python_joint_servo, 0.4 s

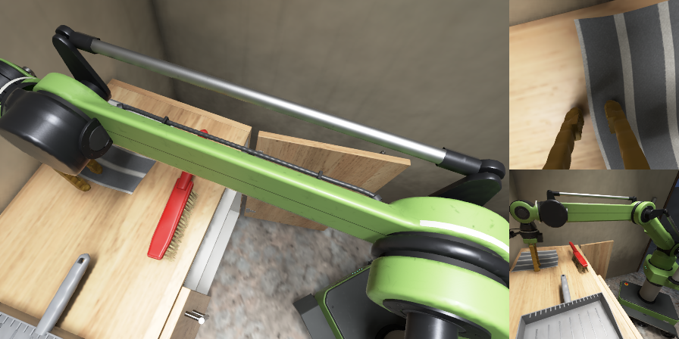R joints -43 61 94 -1 89 -1, 783 673 818, 1 0 -100, 69 -72 1, 27. Torso joints 43. Camera 428 497 1384, 36 -26 -90, -43 -90 9
arm.servo_j([-0.742, 1.061, 1.634, -0.016, 1.553, -0.023])
arm.gripper.move(0.027)
torso.move(0.043)

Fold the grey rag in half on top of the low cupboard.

arm.servo_j([-0.736, 1.066, 1.631, -0.012, 1.556, -0.029])
arm.gripper.move(0.014)
